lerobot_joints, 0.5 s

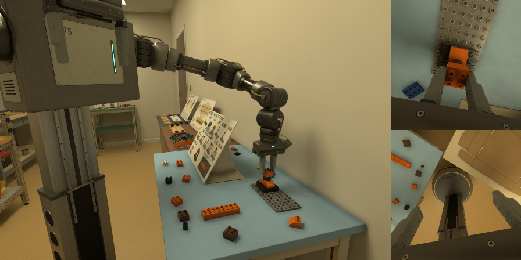R joints 142 21 -109 131 -58 37 -158, 363 -133 486, 0 0 -100, 0 -100 0, 110. L joints 71 42 -95 68 -68 -7 70, 554 410 84, 0 1 -100, -71 -70 0, 31. Torso joints 924. Camera 739 -378 439, -53 81 -23, 84 54 -3
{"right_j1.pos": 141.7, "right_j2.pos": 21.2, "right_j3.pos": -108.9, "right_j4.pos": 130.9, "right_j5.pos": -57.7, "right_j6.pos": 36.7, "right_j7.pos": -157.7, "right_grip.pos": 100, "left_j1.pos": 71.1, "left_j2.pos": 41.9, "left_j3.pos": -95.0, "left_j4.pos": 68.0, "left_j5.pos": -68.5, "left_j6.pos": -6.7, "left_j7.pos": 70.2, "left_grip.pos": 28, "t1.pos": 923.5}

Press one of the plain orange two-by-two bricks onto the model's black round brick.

{"right_j1.pos": 141.7, "right_j2.pos": 21.2, "right_j3.pos": -108.9, "right_j4.pos": 130.9, "right_j5.pos": -57.7, "right_j6.pos": 36.7, "right_j7.pos": -157.7, "right_grip.pos": 100, "left_j1.pos": 71.0, "left_j2.pos": 41.9, "left_j3.pos": -95.0, "left_j4.pos": 68.2, "left_j5.pos": -68.5, "left_j6.pos": -6.8, "left_j7.pos": 70.4, "left_grip.pos": 40, "t1.pos": 923.7}
